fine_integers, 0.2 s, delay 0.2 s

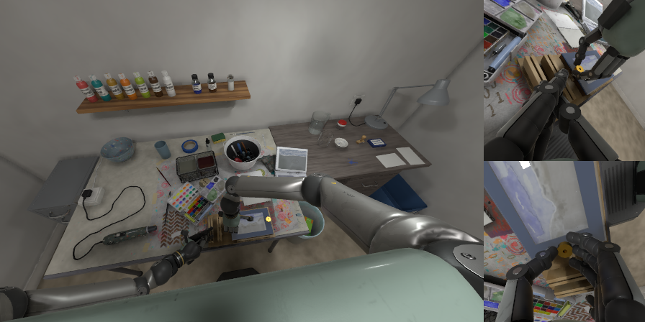R 402 -7 49, 0 0 -100, -97 26 0, 20, tips 0 -19 145, 23 12 146, 0 19 148, -23 13 146. L 360 101 75, 56 -69 -46, -54 -72 43, 0, tips 0 -22 143, 23 -3 154, 0 -32 158, -23 -8 156. Base. Head -9 52. Camera 127 -11 889, 61 -9 -78, -15 -99 0
40158,-739,4875,-19129,24917,49,1970,0,-1856,14511,2303,1152,14556,0,1884,14776,-2303,1298,14561,35966,10065,7548,21875,-4272,10386,0,0,-2187,14250,2303,-315,15444,0,-3245,15766,-2303,-847,15578,0,0,0,-1507,8991

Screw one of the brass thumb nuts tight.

40218,-551,4897,-7161,30606,52,436,0,-966,14168,2303,932,14508,0,1000,14468,-2303,1196,14558,35932,10159,7089,21945,-4306,10346,0,0,-3687,13209,2303,-945,15577,0,-1461,15623,-2303,-2556,15760,-3,-4,-2,-1530,8986
